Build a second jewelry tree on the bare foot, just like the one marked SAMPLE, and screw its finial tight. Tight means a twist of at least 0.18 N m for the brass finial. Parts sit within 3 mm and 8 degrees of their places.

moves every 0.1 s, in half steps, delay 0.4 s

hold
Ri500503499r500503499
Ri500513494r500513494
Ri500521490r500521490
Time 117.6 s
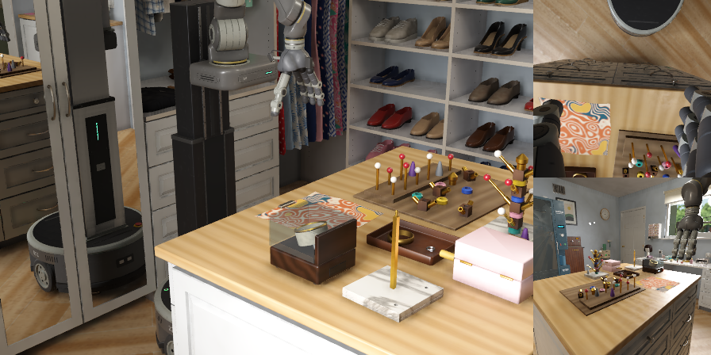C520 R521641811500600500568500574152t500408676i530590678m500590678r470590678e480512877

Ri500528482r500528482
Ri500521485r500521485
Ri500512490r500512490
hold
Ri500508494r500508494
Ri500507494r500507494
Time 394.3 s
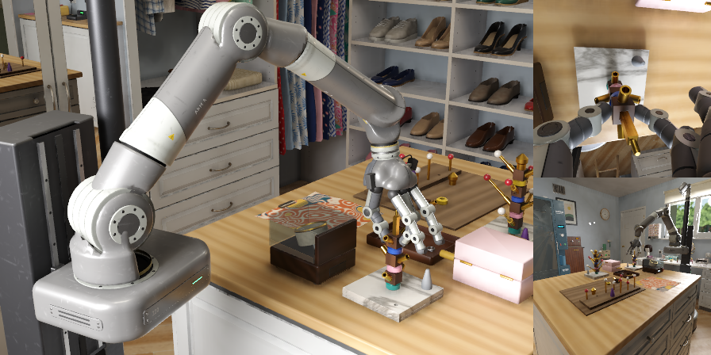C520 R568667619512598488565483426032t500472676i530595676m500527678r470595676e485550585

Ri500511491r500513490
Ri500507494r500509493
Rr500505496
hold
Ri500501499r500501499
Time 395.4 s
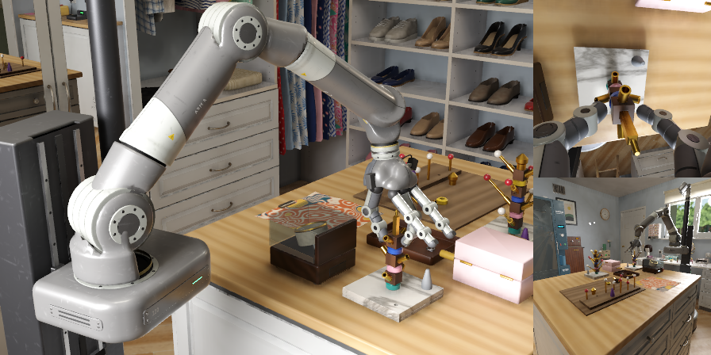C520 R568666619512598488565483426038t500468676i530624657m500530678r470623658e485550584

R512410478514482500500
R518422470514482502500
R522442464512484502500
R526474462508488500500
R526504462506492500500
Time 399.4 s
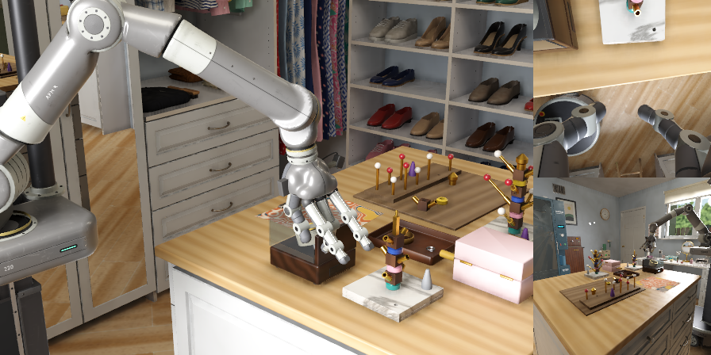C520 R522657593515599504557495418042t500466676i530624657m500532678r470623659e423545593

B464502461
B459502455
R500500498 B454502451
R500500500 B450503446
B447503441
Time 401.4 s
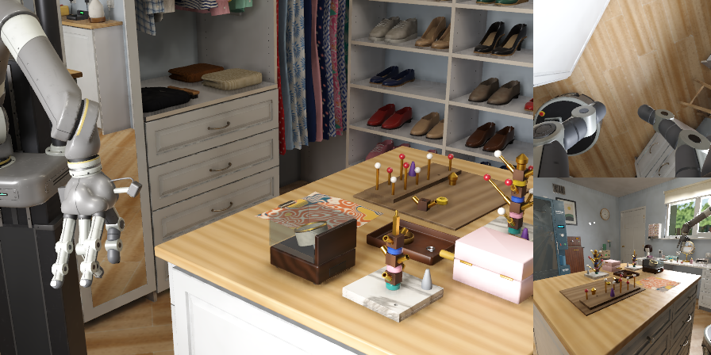C520 R409657576511599490464495407042t500466676i530624657m500532678r470623659e355545655

B435505432
R502500500 B438505434
B441504438
B444504442
B447503445
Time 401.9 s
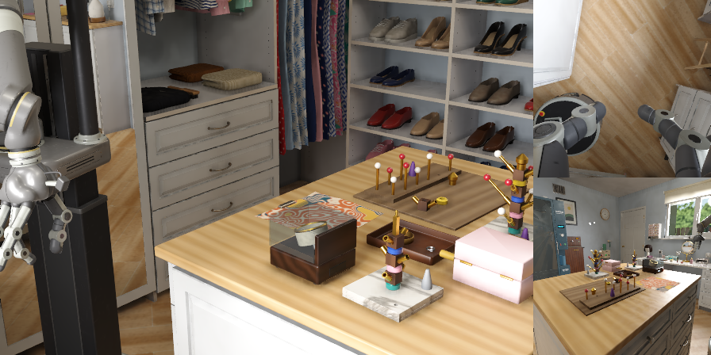C520 R380657590508599487441495420042t500466676i530624657m500532678r470623659e348545684

B451503451
R502500500 B456502455
B461502460
B465502466
B470501472
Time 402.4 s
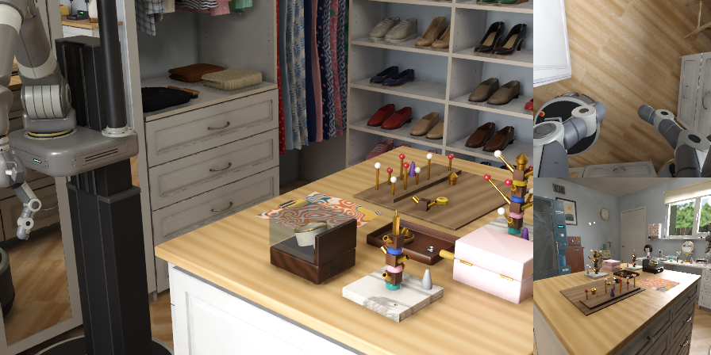C520 R357657611505599485422494438042t500466676i530624657m500532678r470623659e350545708

B475501478
R502500498 B480501482
R502500498 B485500487
B490500493
hold
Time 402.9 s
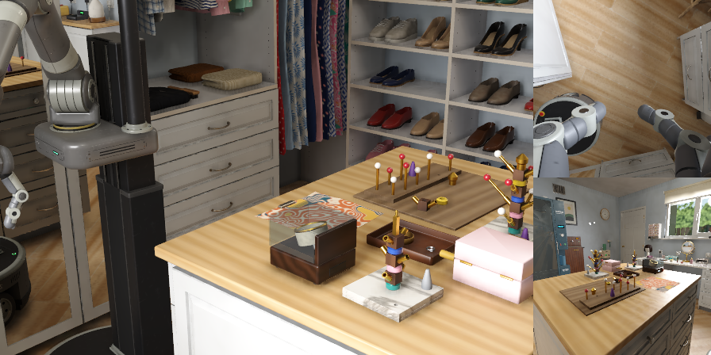C520 R348657624503599485414494448042t500466676i530624657m500532678r470623659e354545722

B496500502
B489500512
R500500502 B479500526
R508498504 B469499542
R508498502 B460498555
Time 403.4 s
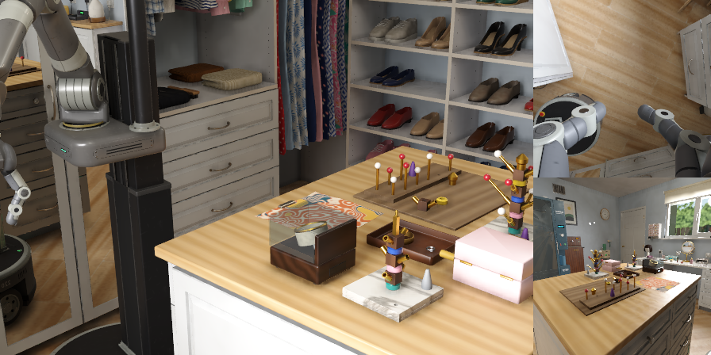C520 R350657627503599485414495449042t500466676i530624657m500532678r470623659e357545726

B454497564
R502498502 B448496571
R502498502500498500500 B443495575
B440495578
B439495579
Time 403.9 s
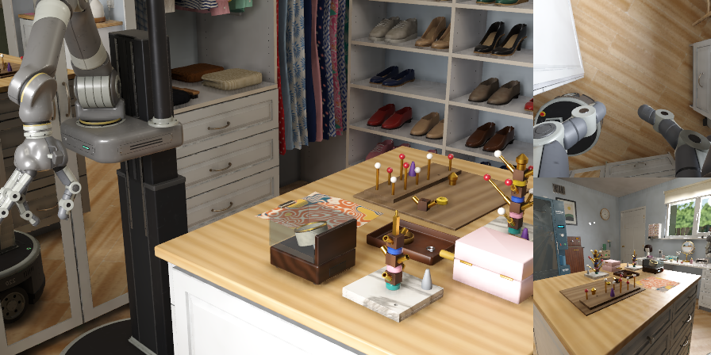C520 R389657636505599486422495437042t500466676i530624657m500532678r470623659e381545735

B439494578
B441495574
B444495567
B450496561
B457497551
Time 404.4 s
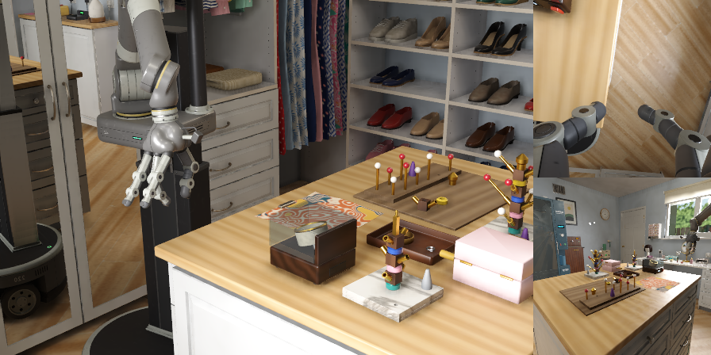C520 R458657670509599488444495417042t500466676i530624657m500532678r470623659e421545762

R496500498 B465497541
B473498531
R498500498 B483498518
R494502494 B492499507
R494502494
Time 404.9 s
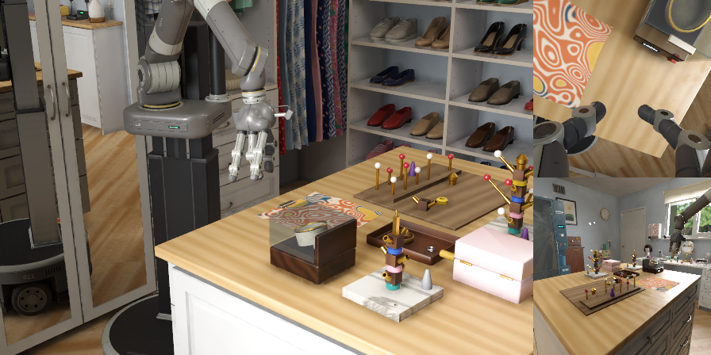C520 R505657712511599490466495406042t500466676i530624657m500532678r470623659e447545791

R496500496500502500500
hold
hold
hold
hold
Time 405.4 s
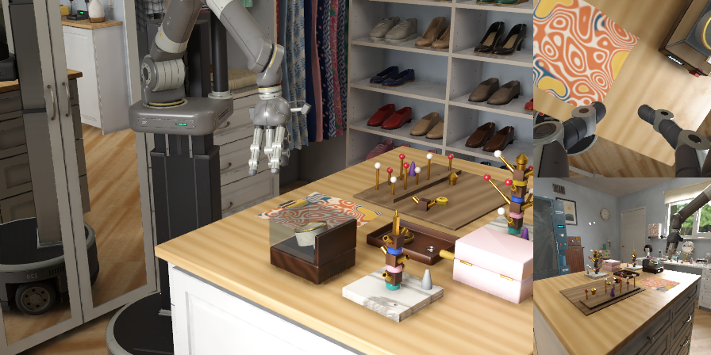C520 R507657716511599490467495406042t500466676i530624657m500532678r470623659e450545796

R500500500
hold
hold
B500500500
B504500506
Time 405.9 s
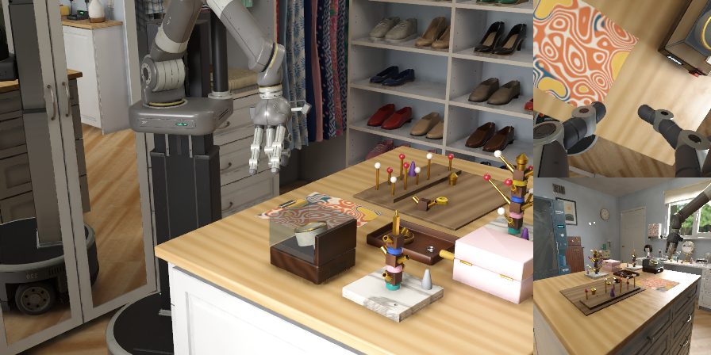C520 R508657716511599490467494406042t500466676i530624657m500532678r470623659e450545797

B512500518
B520501534
R502502498 B528501549
B535502559
R502500500 B540503569
B544504575
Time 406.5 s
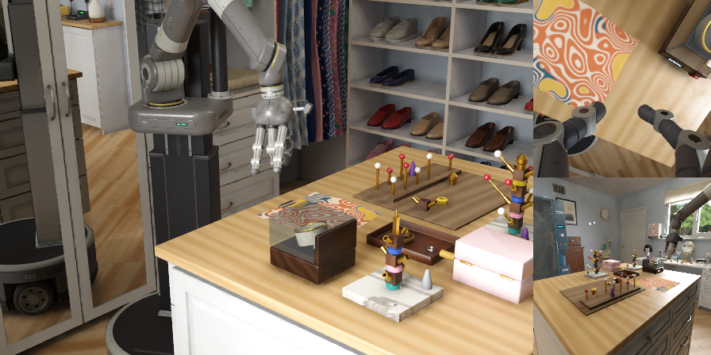C520 R511657716512599490469494405042t500466676i530624657m500532678r470623659e452545793

R502500502 B547504576
B548504576
B546504573
B542504568
B537503559
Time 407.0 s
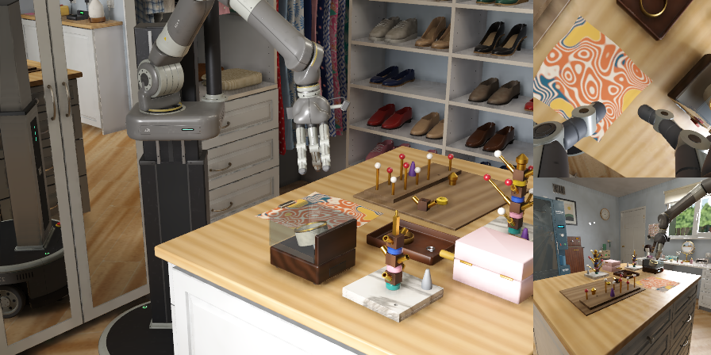C520 R540657721514599493492494400042t500466676i530624657m500532678r470623659e465545781

B531503548
R498498498 B524502536
R498498498 B516502522
B507501508
R496500498
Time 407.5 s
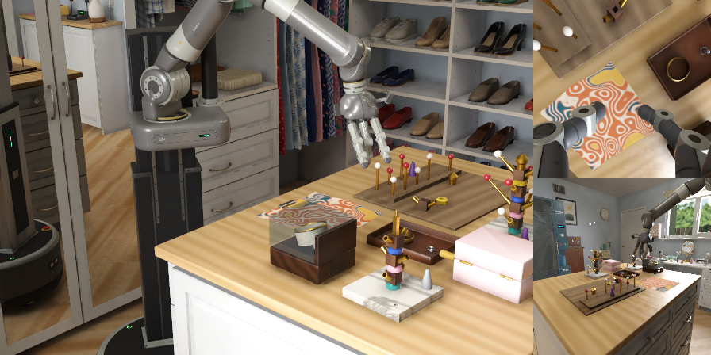C520 R569657733515599497518494402042t500466676i530624657m500532678r470623659e480545773

hold
hold
hold
R512500504 B500500500
R526500508502498498500
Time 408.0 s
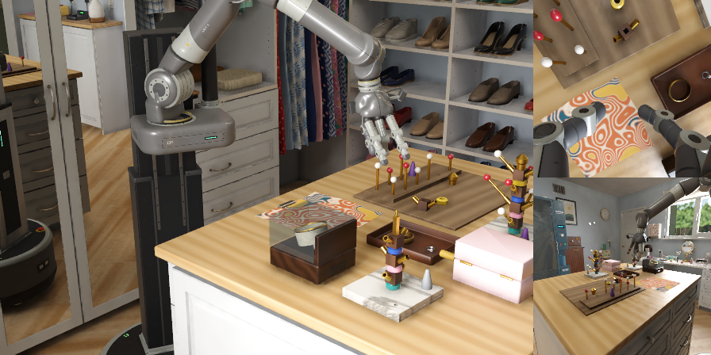C520 R575657736515599498523494403042t500466676i530624657m500532678r470623659e483545771

R546512512504494496500
R562526516504492494500
R574536522504490492500
R582540525504490490500
R584544525506490490500
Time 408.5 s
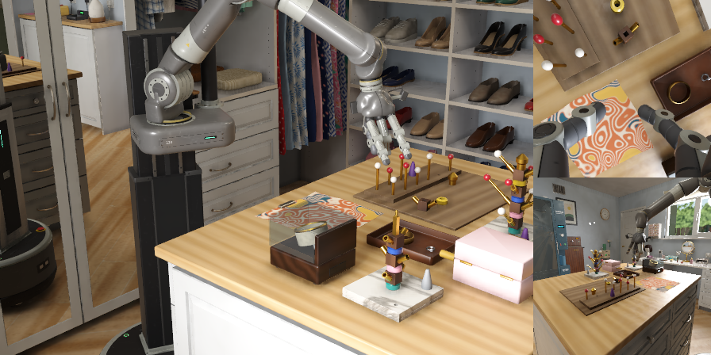C520 R581658737516599500525496403042t500466676i530624657m500532678r470623659e486548770

R584546525506488488500
R582548523506488488500
R582548523506488488500
R580554521506490488500
R574558520506490488500
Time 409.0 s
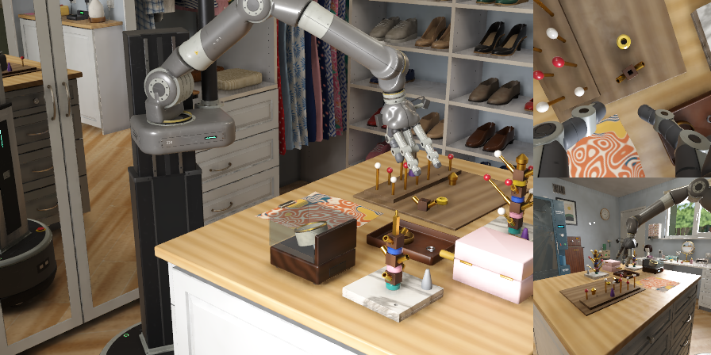C520 R603669744523597507535498406042t500466676i530624657m500532678r470623659e500564766

R558558514506492490500
R540554510504494492500
R520542504502496494500
R506526500
R500510498500500496500
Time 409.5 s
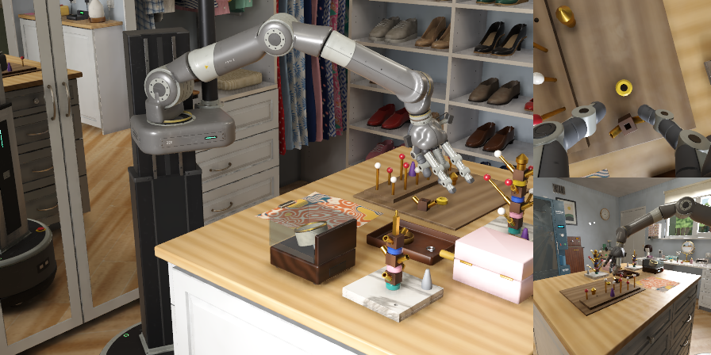C520 R623684750529594515544501410042t500466676i530624657m500532678r470623659e512587763

hold
R500500500
hold
R500502500
R498508500
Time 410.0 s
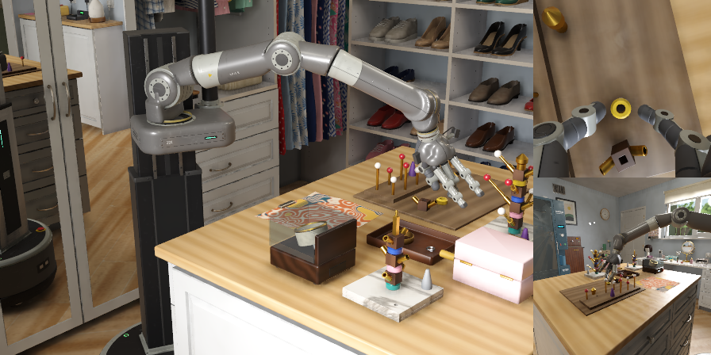C520 R626691751532593517546500411042t500466676i530624657m500532678r470623659e514593762

R498516502
R500522502
R500524500
R500520500
R500514500t500504500m500495500r500502498
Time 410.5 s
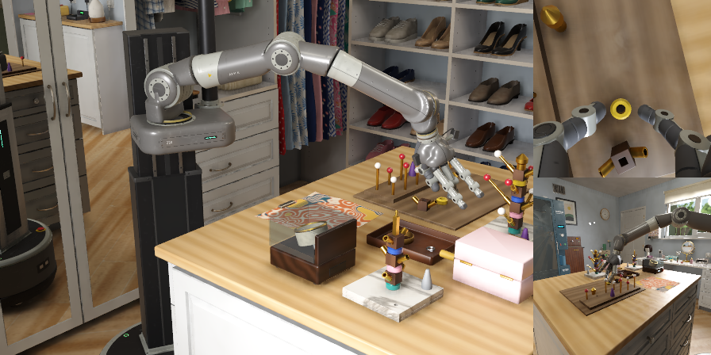C520 R626693751532593517546500411042t500466676i530624657m500532678r470623659e514594762

R498510500t500505500m500494500
R498506500
Rt500505500m500494500
Rt500505500m500494500
Rt500505500m500494500
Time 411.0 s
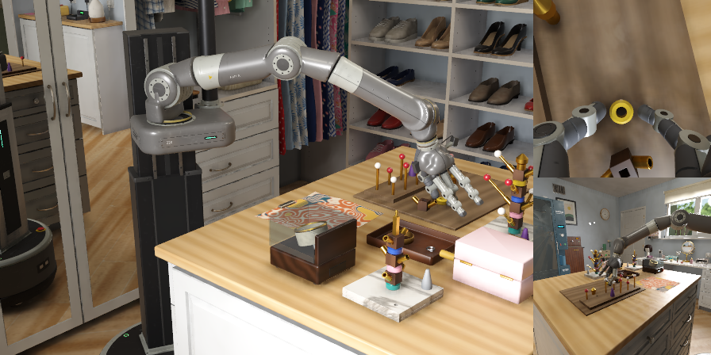C520 R626697751532593517546500411038t500468676i530624657m500529678r470622659e515596762

Rt500506500m500494500
Rm500494500
Rt500502499m500497499
Rt500505498i500497502m500493497r500501499
R500504498t500508497i500493506m500489495r500497503
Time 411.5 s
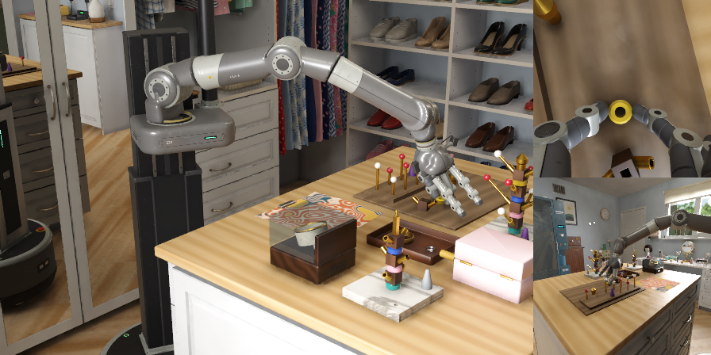C520 R626697751532593517546501411028t500470677i530624657m500522679r470622660e515596762

R500494498i500493506r500493506
R500480498t500509498i500492506m500491497r500491507
R500464500t500508498i500492506m500493498r500491507
R500460500t500505499i500492506m500496499r500495504
R500474500t500504499i500492505m500496499r500499500
R500492500r500503498
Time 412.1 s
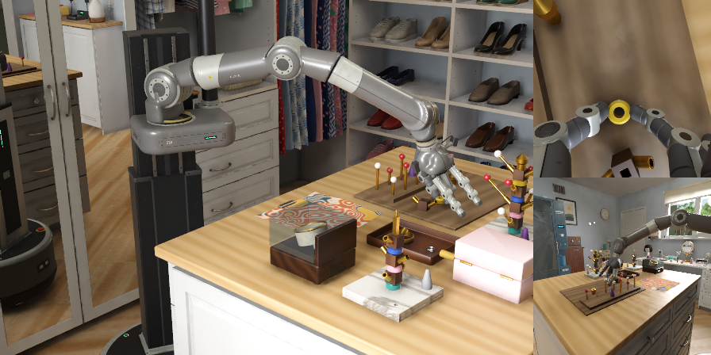C520 R626696751532593517546500411026t500471676i530618662m500520678r470618663e514595762

Ri500498501r500504497
Rr500506495
R498496500
R496486506
R494472516
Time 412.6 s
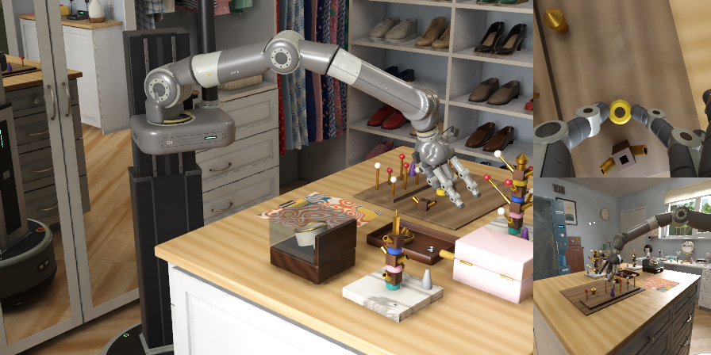C520 R626690751532593517546500411026t500471676i530607670m500521678r470611668e514592762

R486460538500500502500
R476454560i500501499r500506495
R470452578m500494498
R465456586498500502500t500505499i500499500m500493498r500505496
R463460588i500497502r500504497
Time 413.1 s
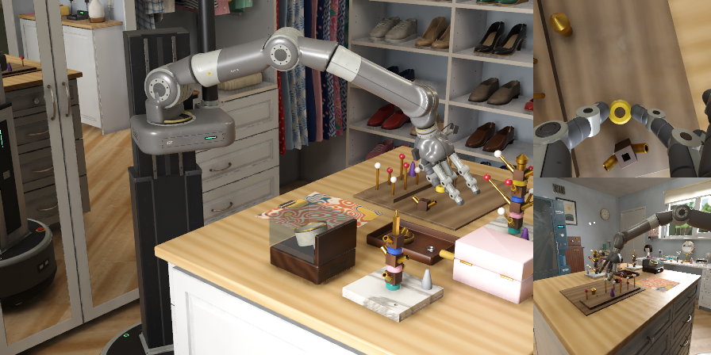C520 R624685755532593517546500411026t500471676i530608669m500521678r470610669e512586764

R463462592t500506498i500494504m500491497r500502498
R463462592500498504500m500492497
R463464592t500504499i500497502m500495499r500504497
R465466590500500504500i500501499m500494498
R465466592i500503498m500495499r500508495
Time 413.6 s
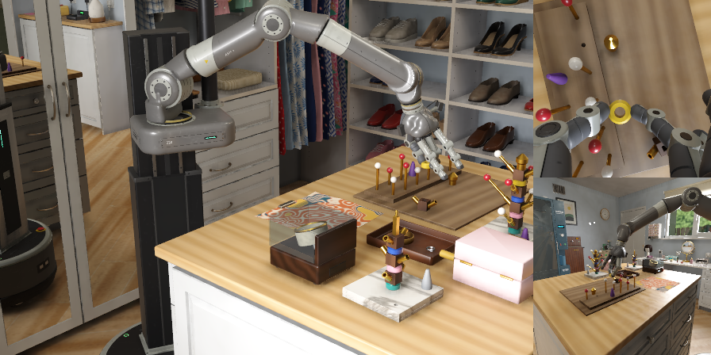C520 R615673778531594515546500411026t500471676i530606670m500521678r470609669e504566776

R463466592498500504500t500505499m500493498
R463466592i500500501m500492497r500504497
R463466594t500506498i500496502m500491497r500499501
R463468592500500502500t500507498i500493504m500490497r500495504
R463468592500500504500i500495503m500490497r500494504
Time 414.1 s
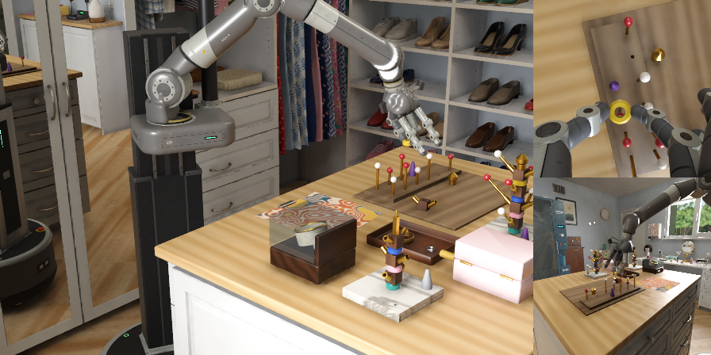C520 R606664801529594515546500411026t500471676i530605671m500521678r470611668e496554789

R465468594i500494503r500497502
R463468594498498502500r500499500
R463468590498498502500i500497501
R467470580i500497501
R474476568500500502500m500491497r500504497
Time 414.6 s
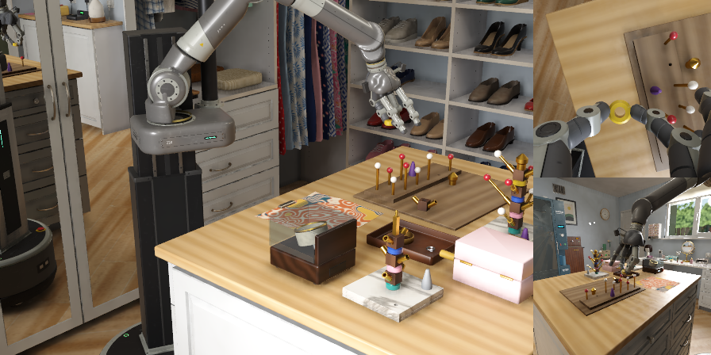C520 R596655827527595514545500411025t500472676i530600674m500520678r470607671e488547802

R482484548t500506498m500492497
R488490530t500504499i500503499m500495499r500508495
R496494512i500508496m500496499r500510493
Ri500510495r500511492
Rt500503499i500509495m500495498r500509494
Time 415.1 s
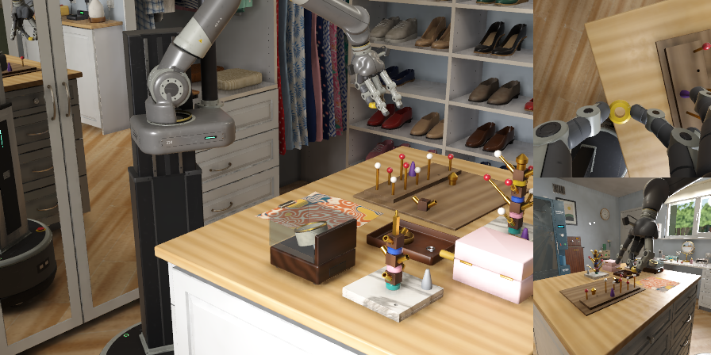C520 R587648850526596513546500411026t500472676i530595676m500521678r470602674e483543810

Ri500507496
hold
B496500493
Ri500502499r500504497 B489500481
B481501467
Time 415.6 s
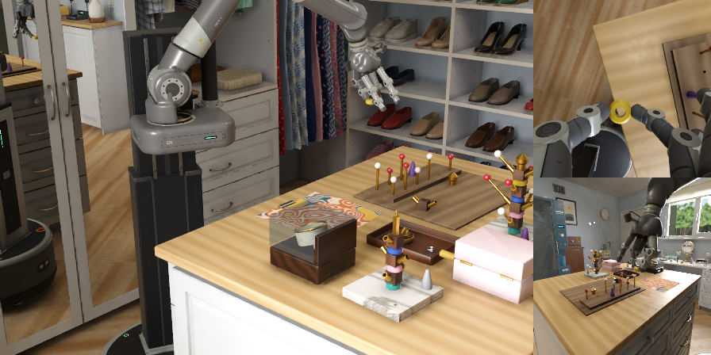C520 R586647851526596513546500411026t500471676i530606671m500521678r470611668e482543811

R498498500 B474501455
B468501446
B463502438
R500500500 B459502430
B457503428
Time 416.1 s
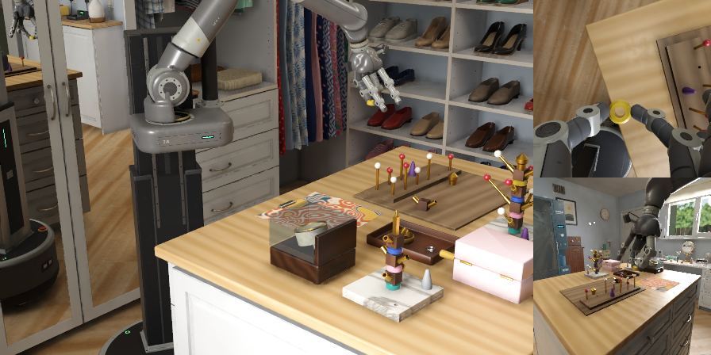C520 R587647842527596511537500407026t500471676i530609669m500521678r470616665e480543812

B457503426
R498500498500502500500 B459503429
B461503434
B465502441
B470502451
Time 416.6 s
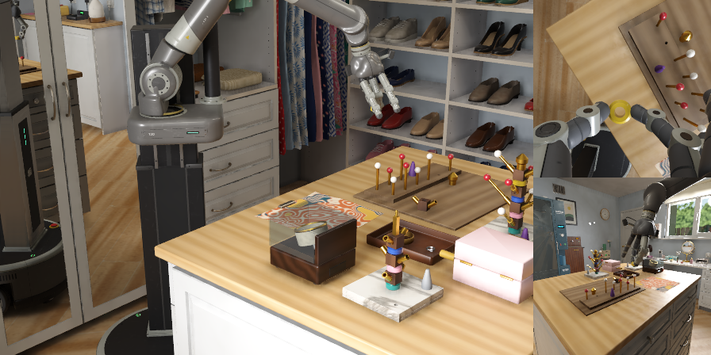C520 R586647822529596504515500401026t500471676i530609669m500521678r470616664e474543818

R502500502 B477501461
B484501473
R500500502 B492500486
R500498502500498500500 B501500493
R500498502 B511500487
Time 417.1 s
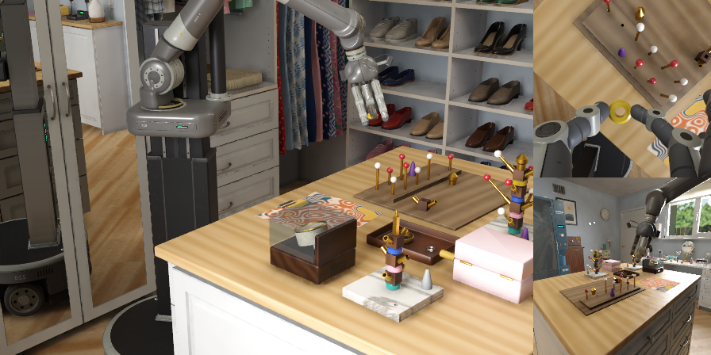C520 R580647802529596497490500401026t500471676i530609669m500521678r470616664e471543825

B521500474
R496500492t500504499 B530499461
R496500494 B539498449
B547498441
R496498496 B553497436
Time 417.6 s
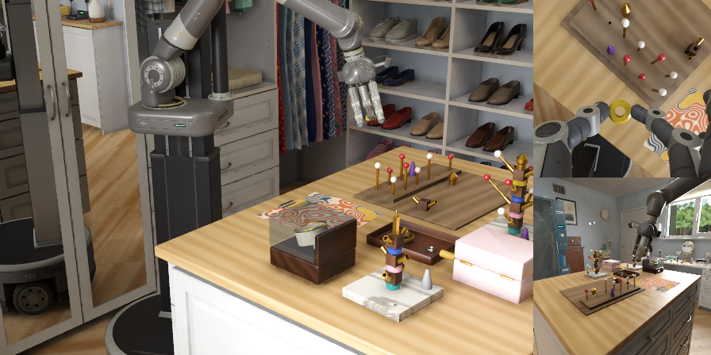C520 R578647795529596496486500401026t500471676i530609669m500521678r470616664e468543819

B558496429
B561496425
B563496425
R498498500500502500500 B562496425
B560496427
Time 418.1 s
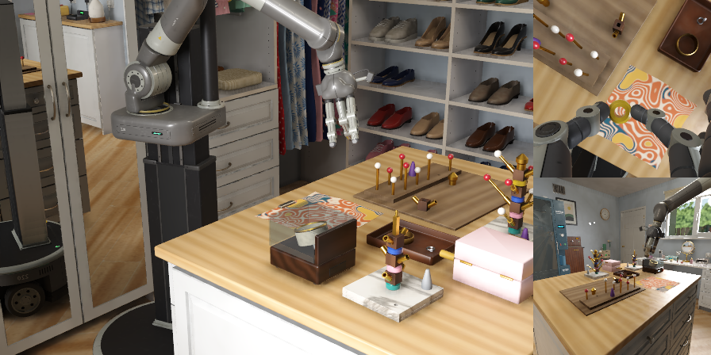C520 R551647739527596490465500406026t500471676i530609669m500521678r470616664e449543784

B556496432
R500500504 B551497439
B544497448
B536498457
R502498502 B527499470
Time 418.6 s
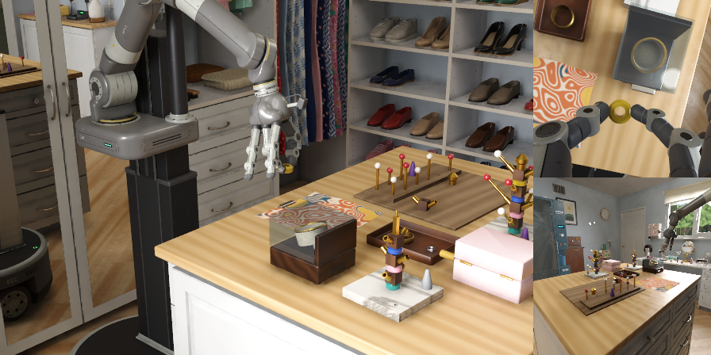C520 R493647670523596482437500422026t500471676i530609669m500521678r470616664e414543748

B517499482
R506500504
R506500504 B503499502
B507499509
B514500516
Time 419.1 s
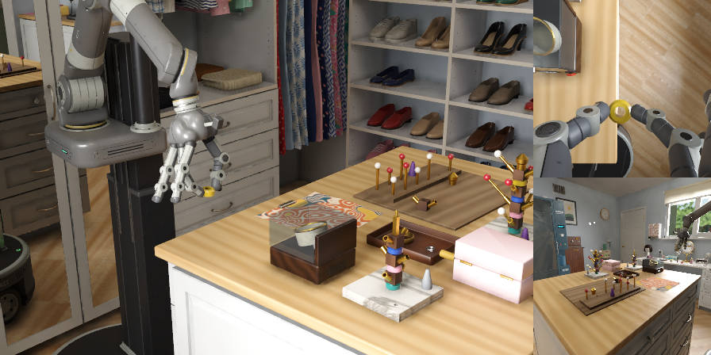C520 R459647644520596479427501432026t500471676i530609669m500521678r470616664e392543733

B520500524
R500500502500498500500 B525500530
B530500537
B535501544
B540501550
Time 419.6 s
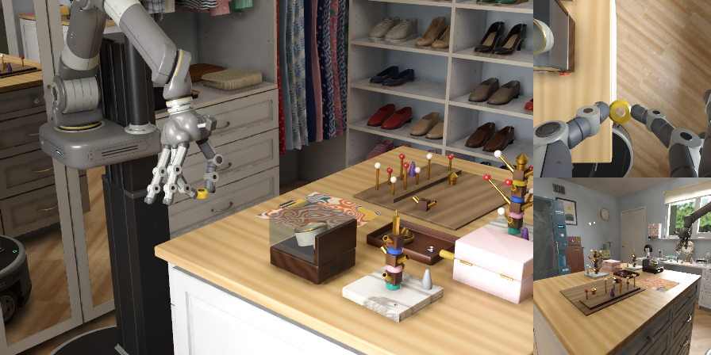C520 R461647645520596480429500430026t500471676i530609669m500521678r470616664e390543731

R502498500 B545502554
B550503560
B554503564
B557504567
B560504572
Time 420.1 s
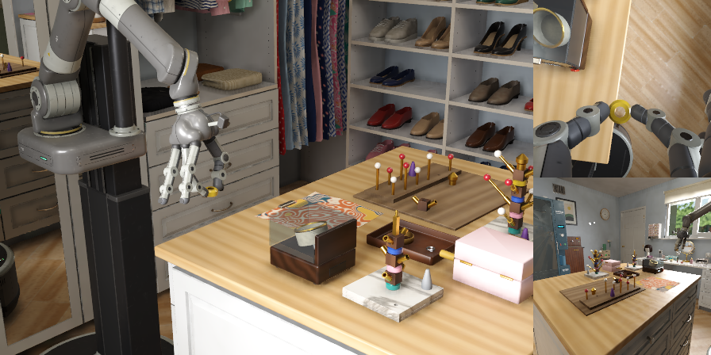C520 R467647648523596483441500419026t500471676i530609669m500521678r470616664e384543721

B564505574
R500500500 B567505577
B568505578
B569506580
B571506582
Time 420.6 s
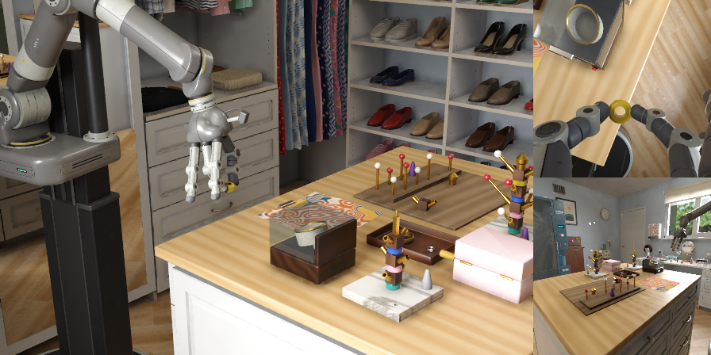C520 R478647655527596489463500407026t500471676i530609669m500521678r470616664e378543705

B572506581
B572506581
R500500502 B572506581
B572506580
B571506580
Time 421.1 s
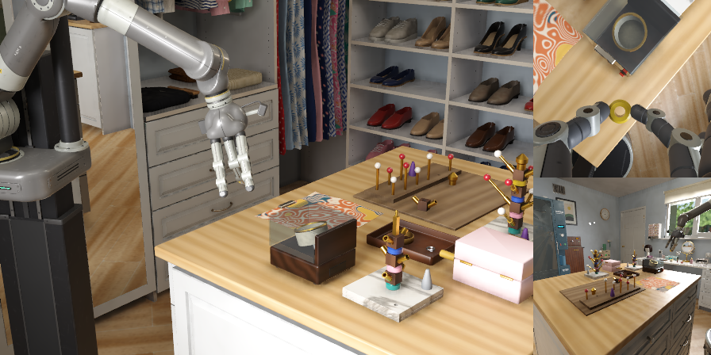C520 R487647669529596499497500400026t500471676i530609669m500521678r470616664e377543684

B569506578
B566505575
B564505572
B562505570
R500500500 B559504566
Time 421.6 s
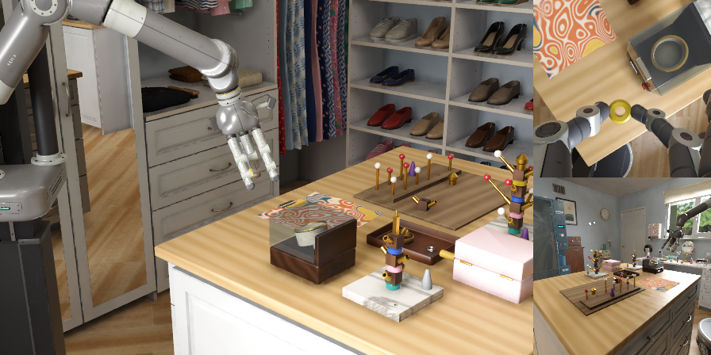C520 R492647682528596507526500403026t500471676i530609669m500521678r470616664e382543663

B555504561
R500500500 B551504558
B546503552
R500500500 B542503546
B538503541
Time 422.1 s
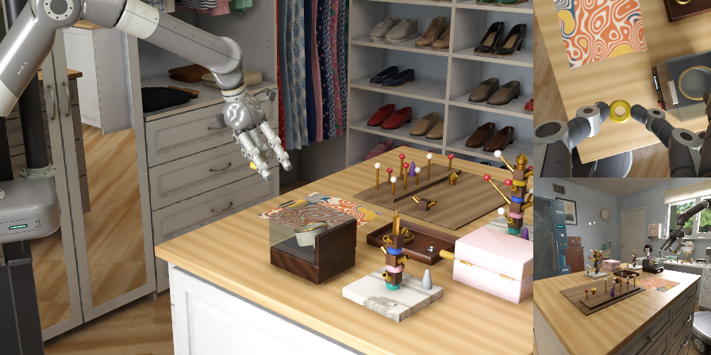C520 R492647694525596515551500414026t500471676i530609669m500521678r470616664e392543646

B533502534
R500500498 B527502526
B521501521
B516501514
R500498498 B510501509
